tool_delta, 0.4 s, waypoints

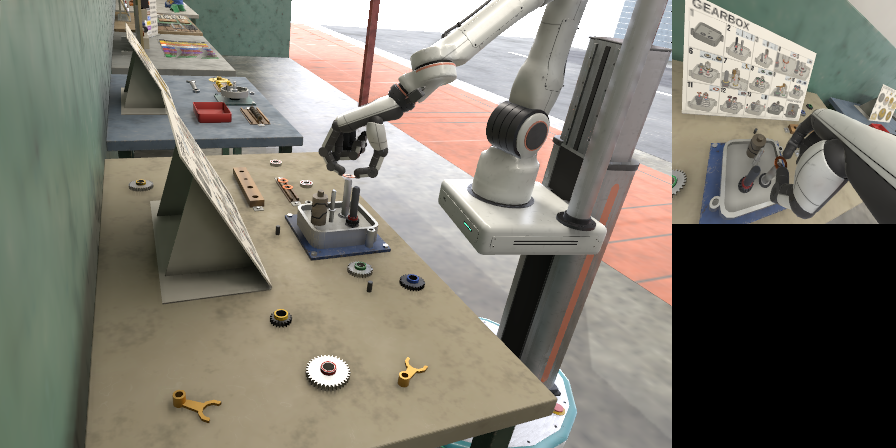R 67 408 1045, -6 99 -14, -97 -2 25, 6, tips 24 47 154, 25 86 156, 9 63 95, -14 59 85, -31 57 77. Base. Camera 534, 4 45 89, 100 -9 0

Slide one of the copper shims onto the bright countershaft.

R497499512500500500494t500503499i500497499m500500499r500500500l500500500
